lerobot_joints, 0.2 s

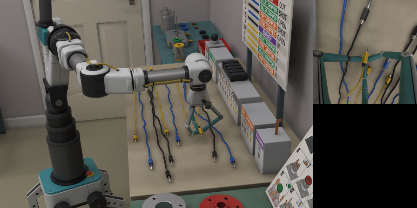R joints 98 94 -91 81 -90 89 20, 420 -644 16, 1 0 -100, -84 55 -1, 13, tips 0 -14 167, 12 7 167, -10 6 167. Torso joints 250. Base. Camera -251 -1905 877, 33 83 -45, 91 -40 -6
{"j1.pos": 97.6, "j2.pos": 94.4, "j3.pos": -90.9, "j4.pos": 81.2, "j5.pos": -90.4, "j6.pos": 88.5, "j7.pos": 19.9, "grip.pos": 8, "thumb_x.pos": 0.0, "thumb_y.pos": -13.5, "thumb_z.pos": 166.7, "index_x.pos": 11.8, "index_y.pos": 6.8, "index_z.pos": 166.9, "middle_x.pos": -10.4, "middle_y.pos": 5.8, "middle_z.pos": 166.9, "t1.pos": 250.4, "forward.pos": 0.0, "left.pos": 0.0, "turn_left.pos": 0.0}

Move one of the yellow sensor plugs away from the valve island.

{"j1.pos": 96.0, "j2.pos": 97.1, "j3.pos": -91.6, "j4.pos": 81.4, "j5.pos": -90.0, "j6.pos": 86.8, "j7.pos": 18.0, "grip.pos": 0, "thumb_x.pos": 0.0, "thumb_y.pos": -10.6, "thumb_z.pos": 165.5, "index_x.pos": 8.9, "index_y.pos": 2.9, "index_z.pos": 164.9, "middle_x.pos": -9.7, "middle_y.pos": 5.0, "middle_z.pos": 166.3, "t1.pos": 250.3, "forward.pos": -0.1, "left.pos": 0.1, "turn_left.pos": 0.0}
